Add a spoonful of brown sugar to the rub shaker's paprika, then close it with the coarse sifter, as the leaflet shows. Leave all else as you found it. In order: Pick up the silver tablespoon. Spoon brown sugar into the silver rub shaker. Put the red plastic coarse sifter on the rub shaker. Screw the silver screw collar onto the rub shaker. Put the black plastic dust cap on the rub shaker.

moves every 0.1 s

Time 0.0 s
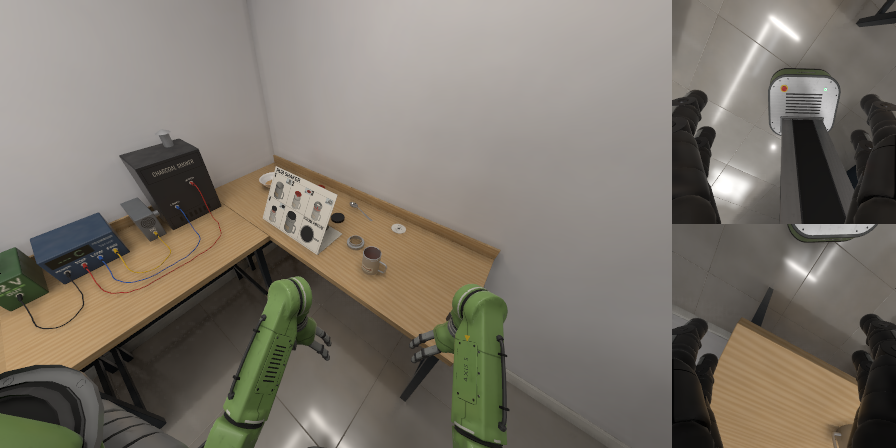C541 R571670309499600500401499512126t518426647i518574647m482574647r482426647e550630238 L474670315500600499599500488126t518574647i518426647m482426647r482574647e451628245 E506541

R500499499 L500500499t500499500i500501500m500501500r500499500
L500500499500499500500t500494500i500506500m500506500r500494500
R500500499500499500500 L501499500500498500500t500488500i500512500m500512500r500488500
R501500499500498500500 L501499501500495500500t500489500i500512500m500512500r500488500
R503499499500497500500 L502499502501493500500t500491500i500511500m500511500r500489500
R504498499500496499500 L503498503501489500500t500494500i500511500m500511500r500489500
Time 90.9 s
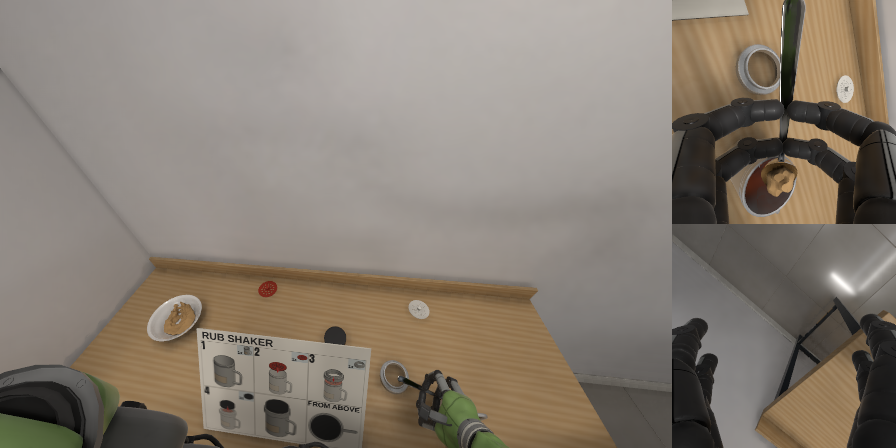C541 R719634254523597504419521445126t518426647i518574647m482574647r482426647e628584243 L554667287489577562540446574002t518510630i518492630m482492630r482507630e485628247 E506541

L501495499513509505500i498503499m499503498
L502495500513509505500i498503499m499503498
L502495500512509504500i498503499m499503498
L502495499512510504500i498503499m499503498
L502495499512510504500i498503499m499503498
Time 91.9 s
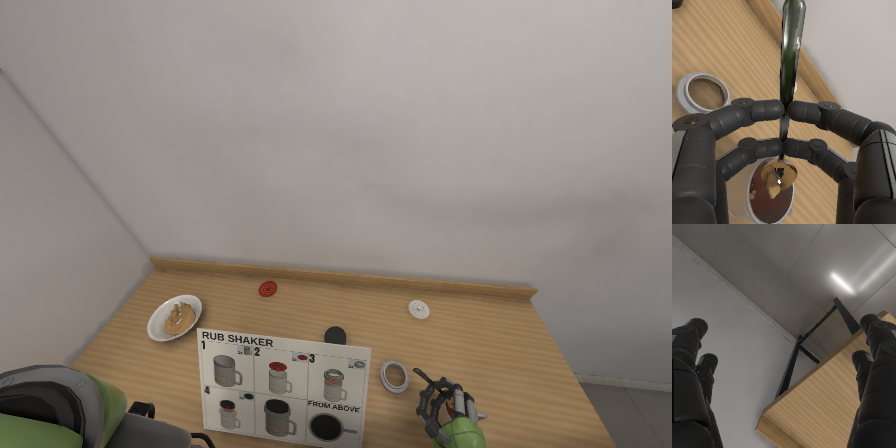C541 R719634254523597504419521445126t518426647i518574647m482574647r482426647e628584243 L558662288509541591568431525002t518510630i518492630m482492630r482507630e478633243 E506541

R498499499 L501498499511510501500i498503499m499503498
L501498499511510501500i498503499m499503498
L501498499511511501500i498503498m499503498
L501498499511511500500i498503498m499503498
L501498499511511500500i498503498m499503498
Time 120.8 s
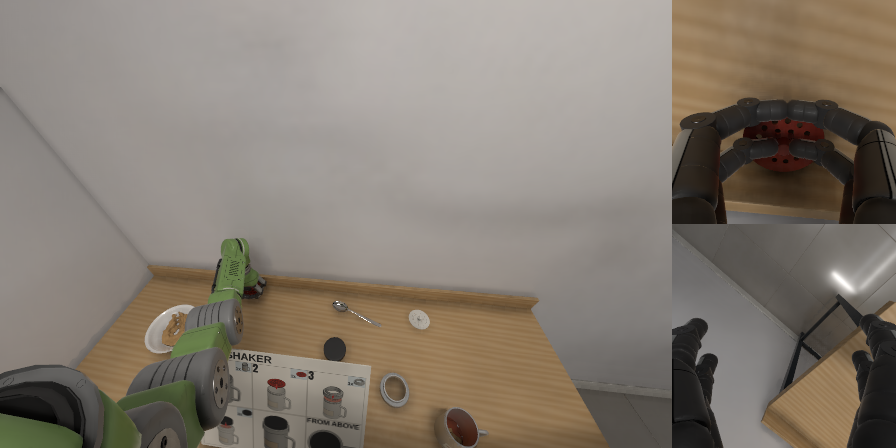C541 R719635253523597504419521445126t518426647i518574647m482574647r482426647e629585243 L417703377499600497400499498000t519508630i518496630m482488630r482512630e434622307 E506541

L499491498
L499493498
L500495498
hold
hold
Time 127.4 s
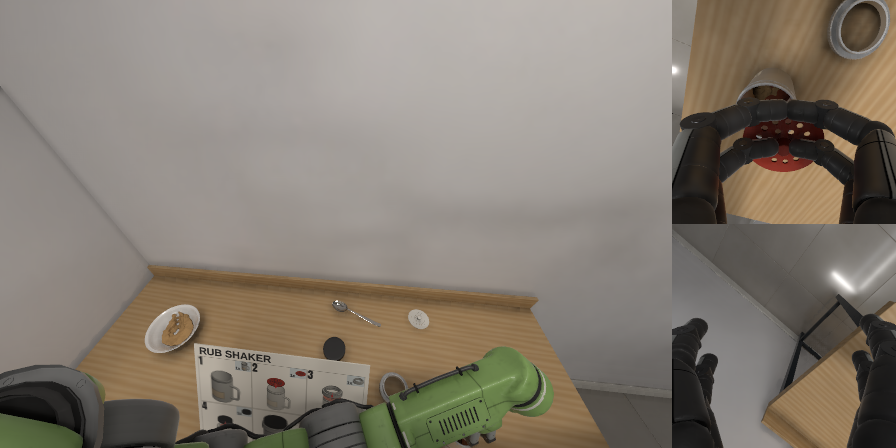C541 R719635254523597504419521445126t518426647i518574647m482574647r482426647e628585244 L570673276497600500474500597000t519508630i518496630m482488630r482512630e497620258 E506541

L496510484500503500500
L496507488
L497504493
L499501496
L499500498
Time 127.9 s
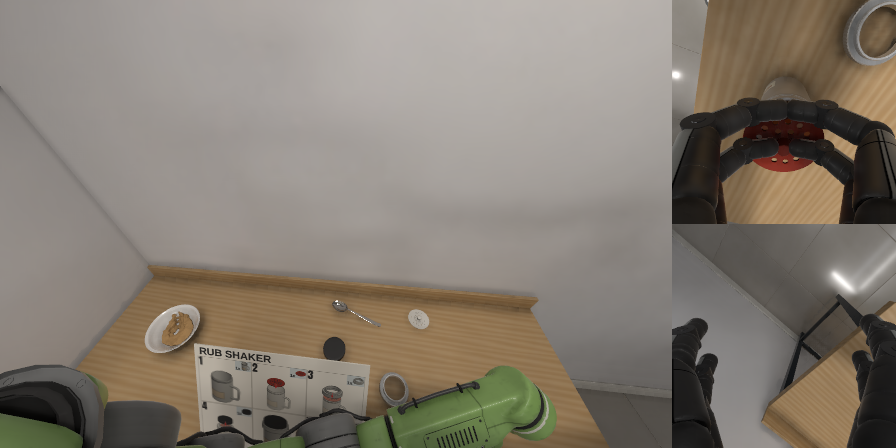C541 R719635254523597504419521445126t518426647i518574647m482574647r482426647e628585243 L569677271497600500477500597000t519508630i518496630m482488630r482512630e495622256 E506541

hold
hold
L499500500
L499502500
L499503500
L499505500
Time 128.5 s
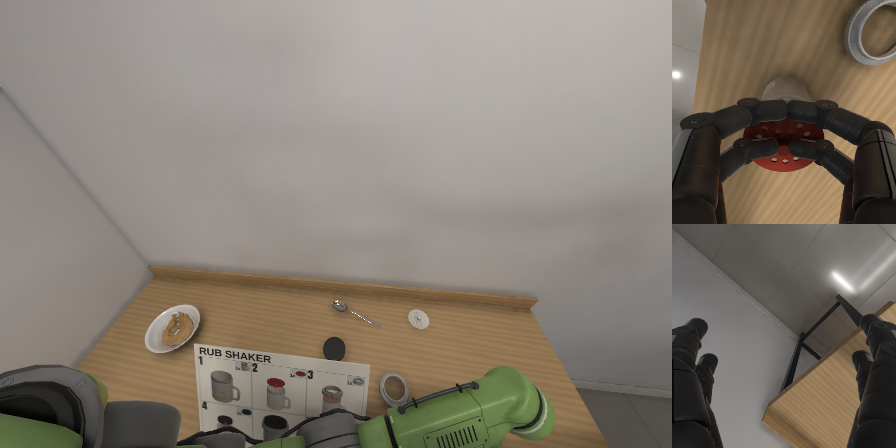C541 R719635254523597504419521445126t518426647i518574647m482574647r482426647e628585243 L569678271497600500477500597000t519508630i518496630m482488630r482512630e496622256 E506541

L499506500
L499506500
L500505501e502498501
L500505501
L499504501
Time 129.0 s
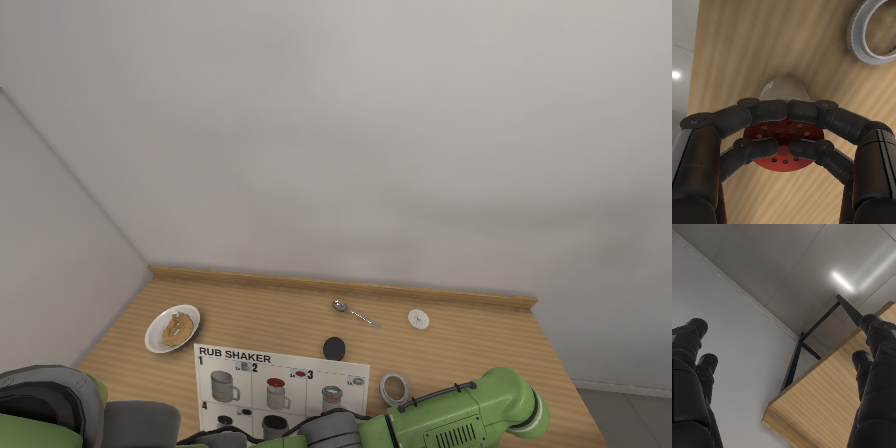C541 R719635254523597504419521445126t518426647i518574647m482574647r482426647e628585243 L570681272497600500477500597000t519508630i518496630m482488630r482512630e496623257 E506541

L499502500
hold
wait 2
L498500499
L498501499
L498502499
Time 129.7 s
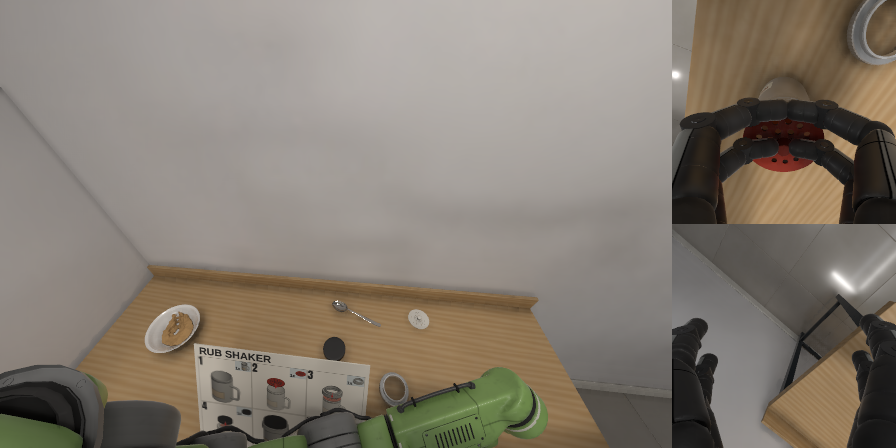C541 R719635254523597504419521445126t518426647i518574647m482574647r482426647e628585243 L570682272497600500477500597000t519508630i518496630m482488630r482512630e496623257 E506541

L499503499
L499503499
L499503499
hold
L499501500
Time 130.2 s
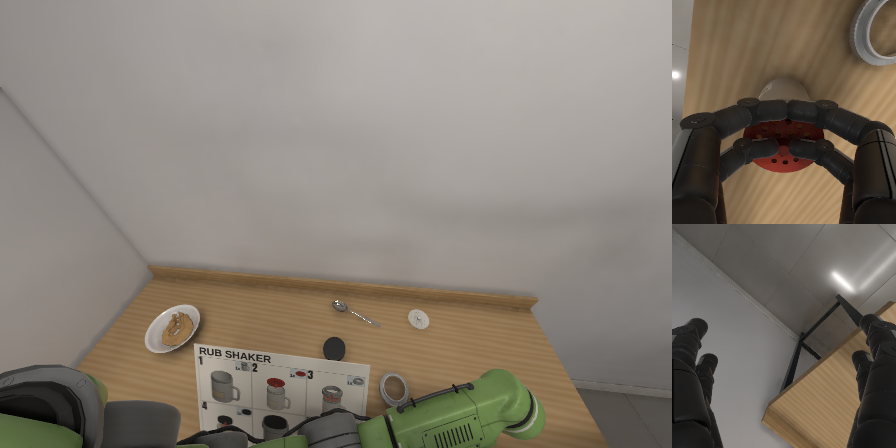C541 R719635254523597504419521445126t518426647i518574647m482574647r482426647e628585243 L570684272497600500477500597000t519508630i518496630m482488630r482512630e496624257 E506541

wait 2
L498500499
hold
Li500505497
Lt500501499i500500498m500502498r500498498
Lt500508501i500490500m500496500r500504500
Lt500512501i500484501m500491501r500509501
Lt500511501i500485501m500491501r500509501
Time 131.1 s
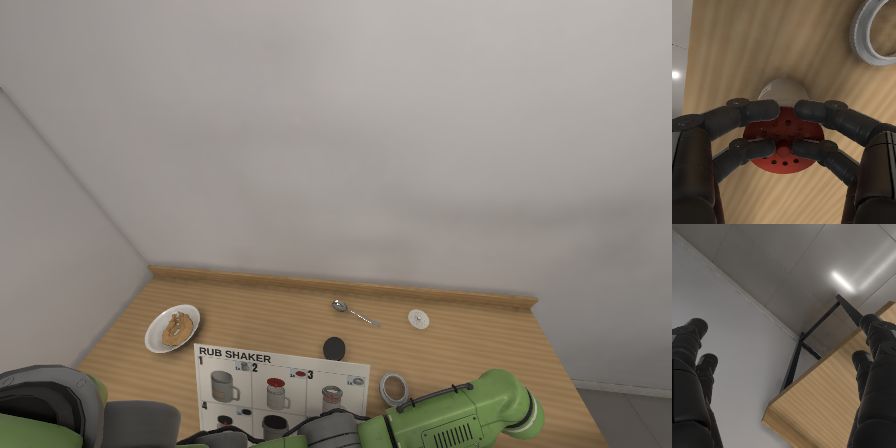C541 R719635254523597504419521445126t518426647i518574647m482574647r482426647e628585243 L570684272497600500477500597015t519517631i518486630m482483630r482517630e496624257 E506541

Li500490501m500493501r500507501
Lm500495501r500505501
Lm500496501
hold
Lr500502501
hold
Lm500499501
Lr500501501
hold
Lm500500501
Lt500503500i500496500m500497501r500504501
L498498499t500509501i500491500m500490501r500511501
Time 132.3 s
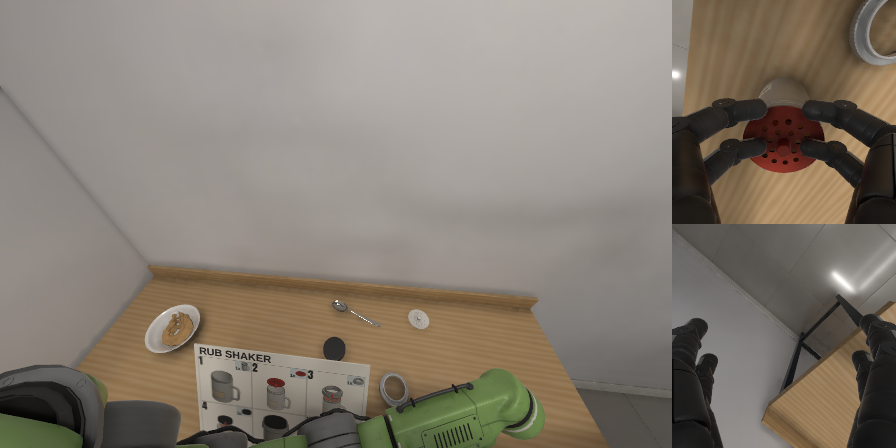C541 R719635254523597504419521445126t518426647i518574647m482574647r482426647e628585243 L570683272497600500477500597027t519522631i518478631m482478631r482522630e496624257 E506541

L498496499t500513504i500486505m500482506r500519506
L499492499t500514509i500483512m500474513r500525513
L499488499t500510510m500484511r500515511
L498485498500501500500t500506507m500490508r500510508
L499482499m500503502r500497502
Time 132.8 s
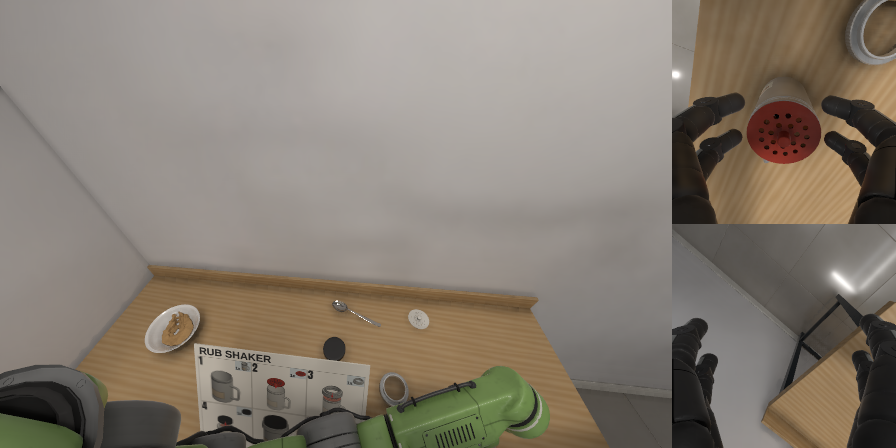C541 R719635254523597504419521445126t518426647i518574647m482574647r482426647e628585243 L569680272497600500477500597063t519538640i518459642m482453643r482547643e496622257 E506541

L500483499t500502501m500506500r500494500
L500485499t500500499m500506499r500494499
L499489499t500502500
L499492500
Lt500501501
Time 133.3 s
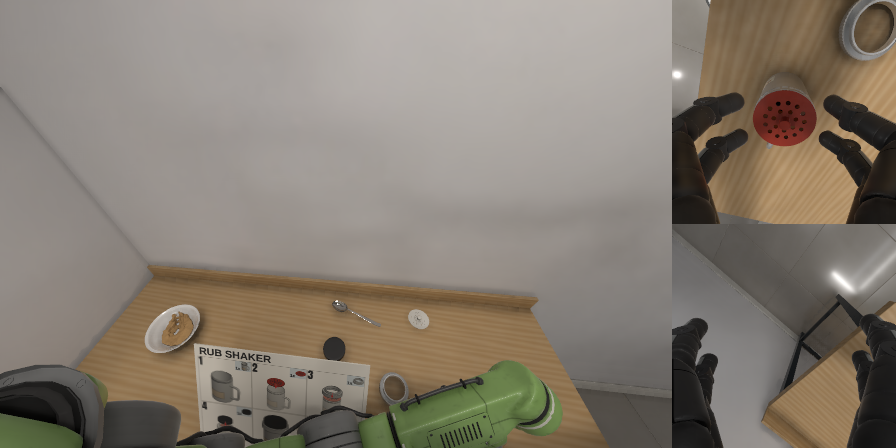C541 R719635254523597504419521445126t518426647i518574647m482574647r482426647e628585243 L570673272497600500478500597066t519541642i518459643m482459643r482542643e496620257 E506541

hold
hold
L498499499
L497499500 B500499500
L495499500 B499497500
L494499501 B498495500
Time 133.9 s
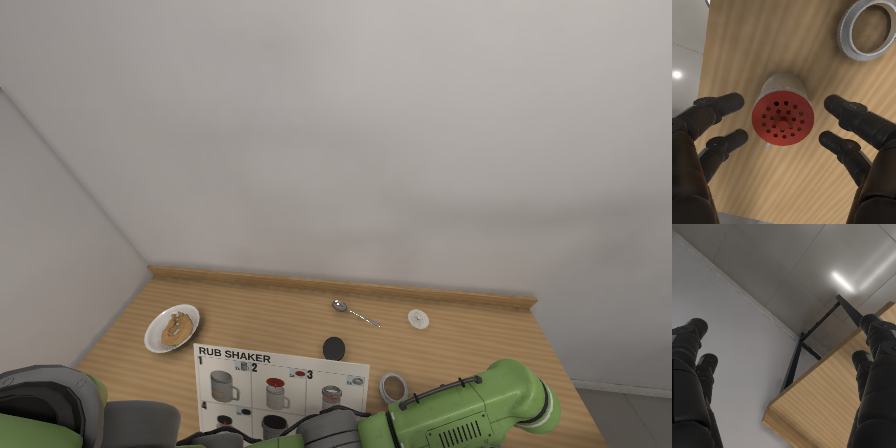C541 R719635254523597504419521445126t518426647i518574647m482574647r482426647e628585243 L569672272497600500478500597066t519541643i518459643m482459643r482542643e496620257 E506541

L494500501 B498494500
L492500501 B498492500
L490500502 B497491500
L489499504 B497490500
L488499504 B497489500
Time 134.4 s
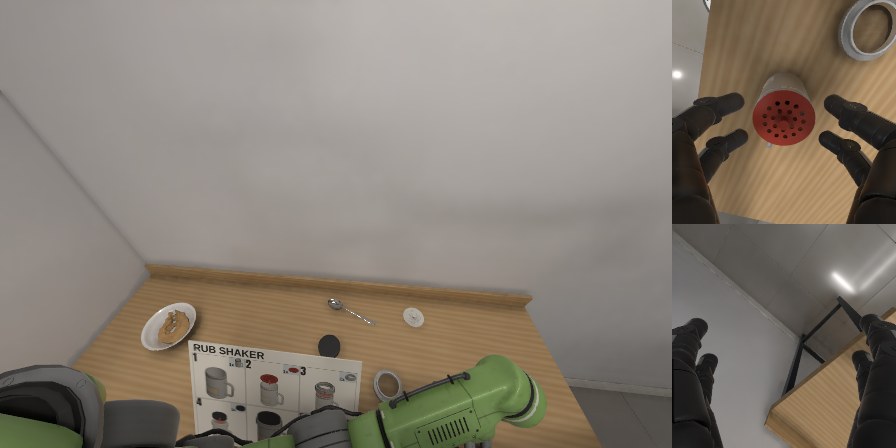C541 R719635254523597504419521445126t518426647i518574647m482574647r482426647e628585243 L565672274497600500478500597066t519541643i518459643m482459643r482542643e492621257 E506541

L486499504 B496487500
L486500505 B495486500
L485500505 B495486500
L485500505 B496485500
L484500505 B496484500
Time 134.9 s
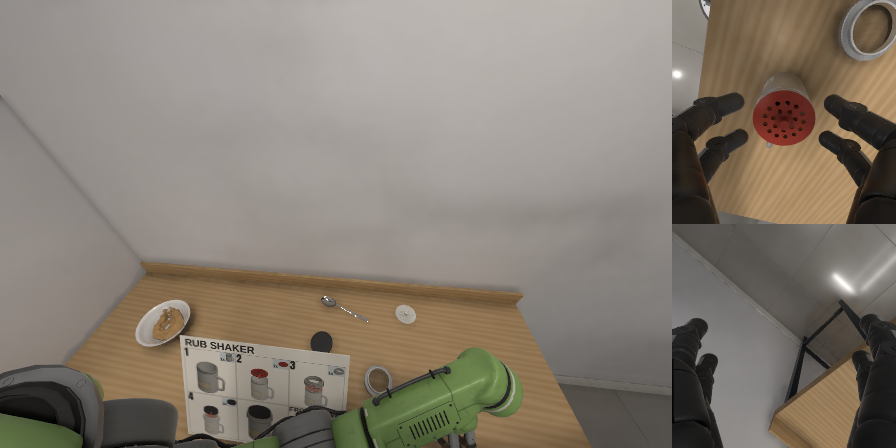C541 R719635254523597504419521445126t518426647i518574647m482574647r482426647e628585244 L558672277498600500478500597066t519541643i518459643m482459643r482542643e486622257 E506541

L483500506 B495483500
L483499506 B495484501
L483499506 B495483501
L483499506 B495483500
L482500506 B494483500
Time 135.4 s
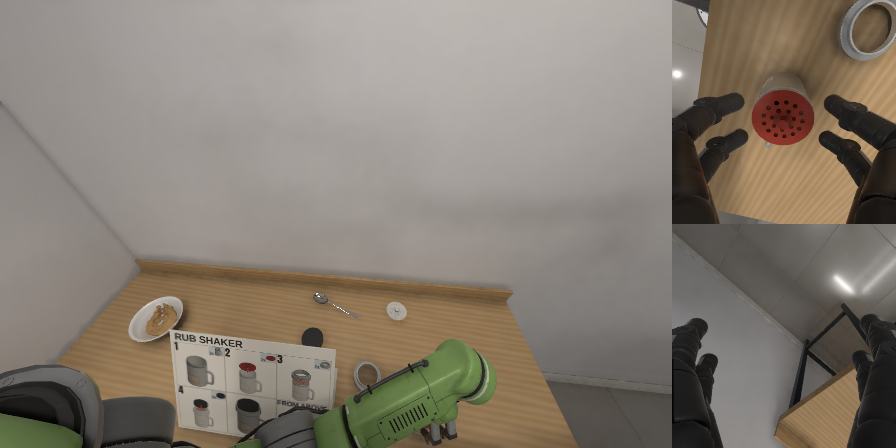C541 R719635254523597504419521445126t518426647i518574647m482574647r482426647e627585244 L549672281498600500478500597066t519541643i518459643m482459643r482542643e479624257 E506541

L484500505 B495484500
L484500505 B495484500
L484499505 B495485500
L484500506 B495486500
L485500505 B496486500
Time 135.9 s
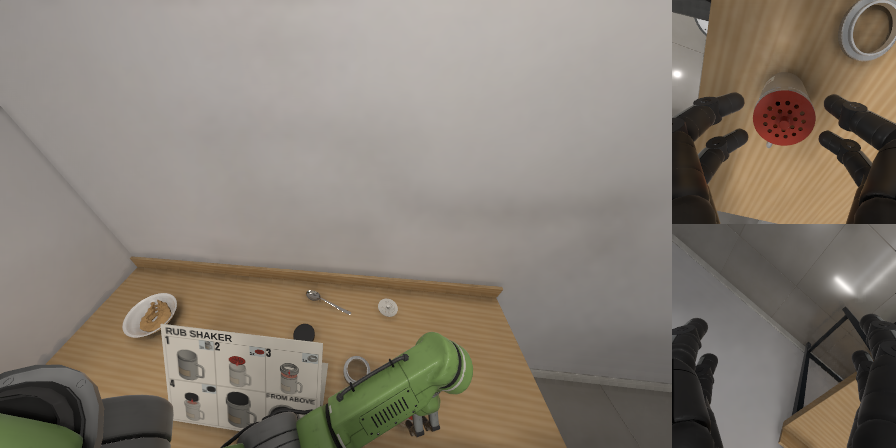C541 R719635254523597504419521445126t518426647i518574647m482574647r482426647e628585243 L542672284498600500478500597066t519541643i518459643m482459643r482542643e473624256 E506541

L487500504 B496487500
L488499504 B496488500
L489499504 B497490500
L490499503e495496499 B498491500
L492500502 B498493500
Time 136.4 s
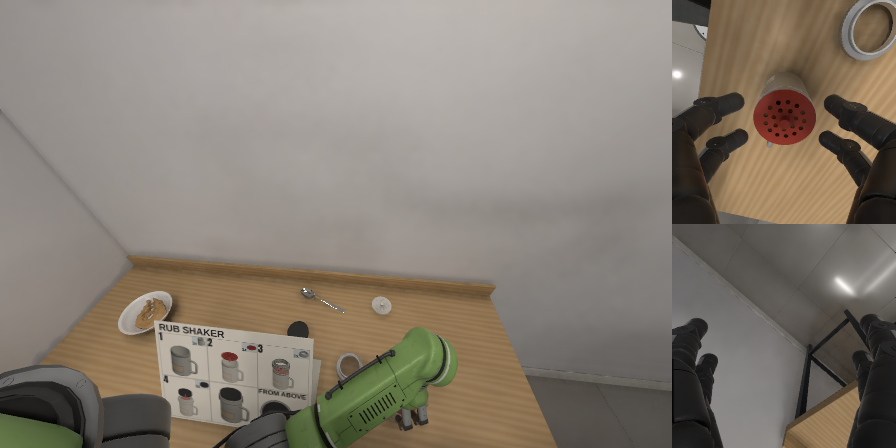C541 R719635254523597504419521445126t518426647i518574647m482574647r482426647e627585244 L537672286498600500478500597066t519541643i518459643m482459643r482542643e469624256 E506541

L492500502 B498494500
L494500501 B498495500
L496499500
B499498500
L498499499
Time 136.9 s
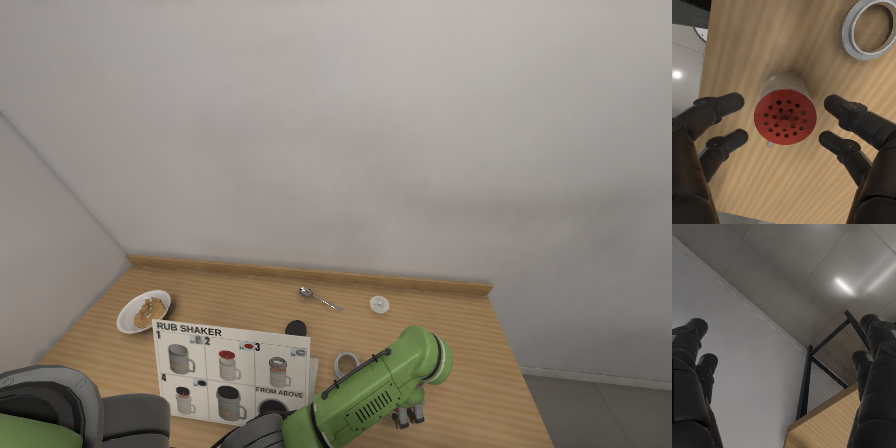C541 R719635254523597504419521445126t518426647i518574647m482574647r482426647e628585244 L535672287497600500478500597066t519541643i518459643m482459643r482542643e468624255 E506541

hold
hold
hold
E491512
E473536
E453562
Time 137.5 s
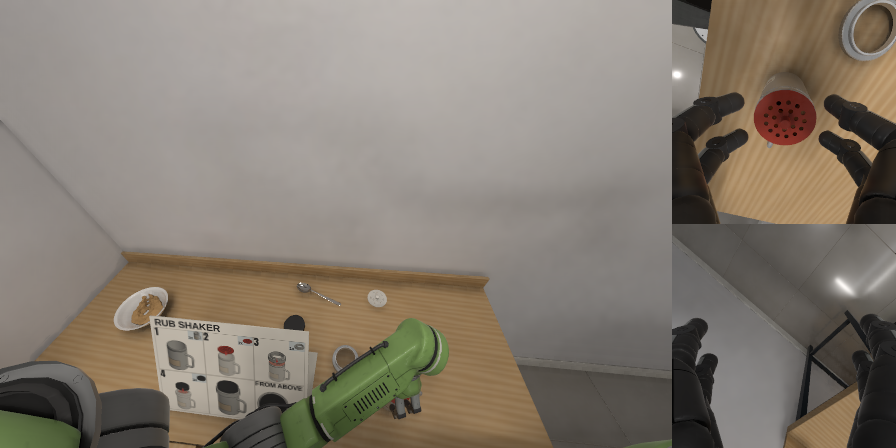C543 R718634261523597504421521443126t518426647i518574647m482574647r482426647e627584248 L533671288497600500475500597066t519541643i518459643m482459643r482542643e468623255 E505543

E444575
E452564
hold
hold
hold
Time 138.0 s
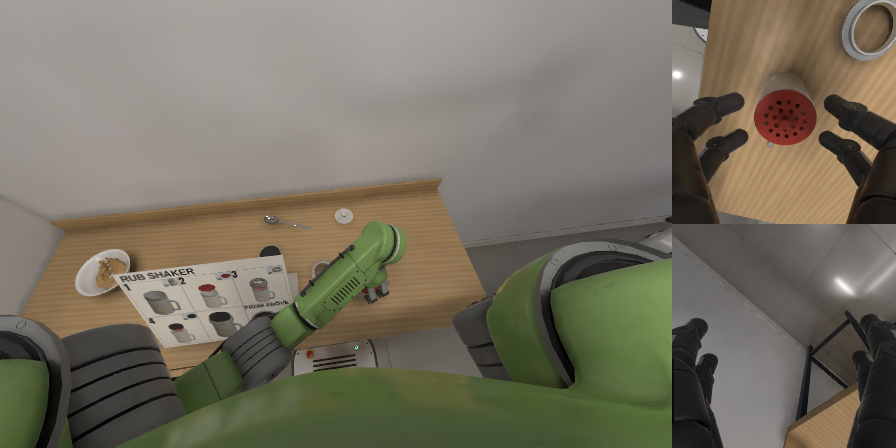C559 R706629310522597509434521428126t518426647i518574647m482574647r482426647e621579278 L520666298497600499455500589066t519541643i518459643m482459643r482542643e463618252 E493559

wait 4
Lt500502501i500499501m500499501r500501501
Lt500510503i500491503m500491503r500509503
Lt500521505i500479505m500479505r500521505
Lt500528503i500474504m500476504r500524504
Lt500520501i500477500m500477500r500523500
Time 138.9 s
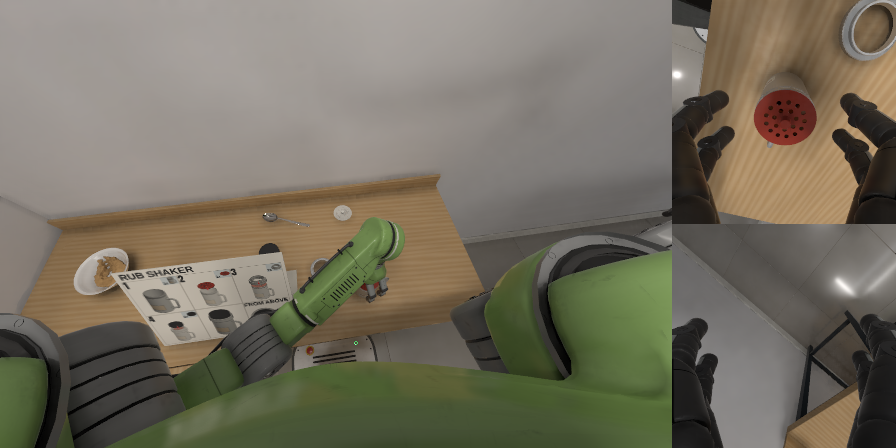C560 R706629312521597509435521427126t518426647i518574647m482574647r482426647e620578280 L520666299497600499454500589106t519561648i518439648m482440648r482561648e463617252 E492560

Lt500509500i500487499
Lt500505499
hold
Lr500501500
Lm500499500
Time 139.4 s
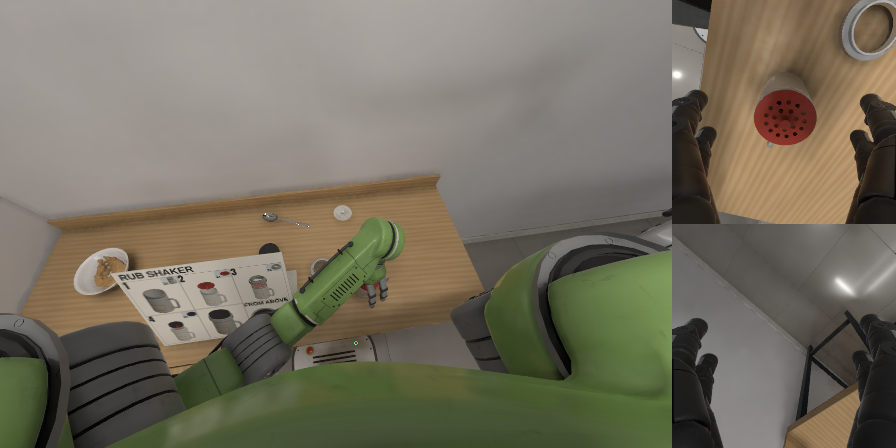C560 R706629312521597509435521427126t518426647i518574647m482574647r482426647e620578280 L520666299497600499454500589126t519574647i518426647m482427647r482574646e463617252 E492560

Rt500505500i500495500m500495500r500505500 L499499499
Rt500511500i500489500m500489500r500511500 L499498499501501501500
Rt500508503i500487504m500487504r500513504 L498497499502503502500
Rt500499500i500500499m500500499r500500499 L497497499503505502500
Rt500500499i500499499m500499499r500501499 L497497499505507503500
